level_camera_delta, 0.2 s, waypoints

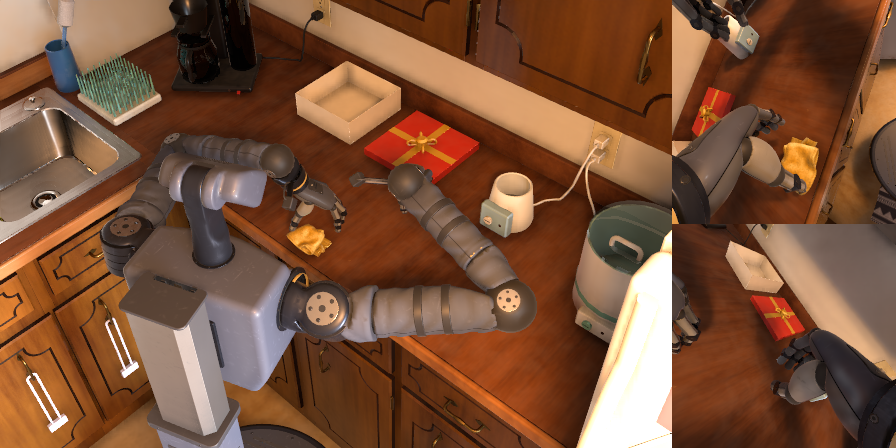R 91 1209 1269, 3 99 15, 17 -15 97, 25, tips 15 27 125, 21 67 126, 4 67 125, -13 67 122, -28 69 110. L -115 1298 1288, -19 98 5, -97 -18 -15, 90, tips 15 6 124, 21 -99 126, 4 -99 125, -13 -100 121, -27 -97 106. Camera 1381, -4 71 71, 100 5 0

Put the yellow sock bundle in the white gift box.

R500500500500500500501t500500500m500501500r500500500l500500500 L494496504501475494499t500500499i500500500m500500500r500500500l500498499
